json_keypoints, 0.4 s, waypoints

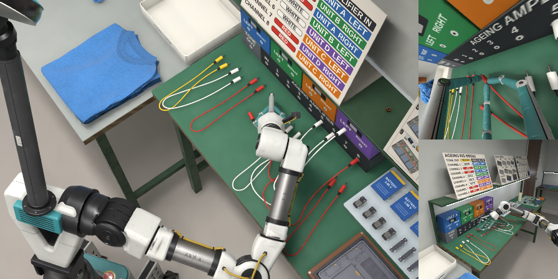R 650 -483 27, 74 21 -64, -62 -18 -77, 13, tips 0 -24 200, 7 0 197, -7 0 197. Base. Camera -341 -785 1829, 41 22 -89, 33 -94 -9
{"arm": {"points": [561.2, -508.6, 104.0, 659.6, -480.2, 39.4, 639.5, -486.0, 14.4], "thumb": [0.0, -24.2, 199.6], "index": [7.2, -0.3, 196.7], "middle": [-6.7, -0.1, 197.0]}, "base": [0.0, 0.0, 0.000]}

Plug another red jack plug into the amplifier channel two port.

{"arm": {"points": [564.6, -468.9, 111.2, 667.6, -473.8, 47.3, 645.0, -472.7, 20.5], "thumb": [0.0, -24.3, 199.6], "index": [-8.0, -1.7, 191.3], "middle": [9.0, -1.0, 191.5]}, "base": [-0.1, 0.4, 0.000]}
